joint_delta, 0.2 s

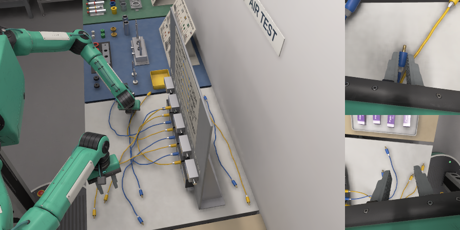R joints 102 71 -105 131 -97 91 -44, 432 -348 334, 5 -16 -99, -97 -25 -1, 40. L joints 56 36 -94 88 42 -88 141, 559 279 19, 12 46 -88, 97 -23 1, 14. Torso joints 830. Base. Camera 540 -935 1355, 13 64 -76, 98 -19 0

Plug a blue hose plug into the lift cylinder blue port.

R501500500501501501500500 L500504501504505500496487 B500500500
